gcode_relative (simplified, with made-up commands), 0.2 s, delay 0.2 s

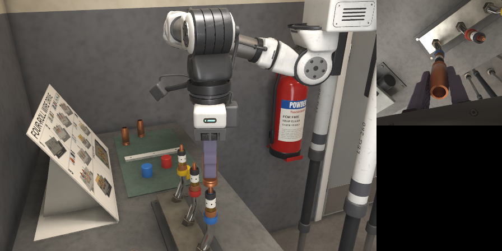R 526 406 227, 0 0 -100, 0 -100 0, 26. Base. Camera 534 868 494, 5 -92 -38, -100 -5 -3

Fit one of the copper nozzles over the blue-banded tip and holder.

G91 G1 X-0.6 Y0.5 Z-13.2 A0.0 B0.0 C0.0 S18.2
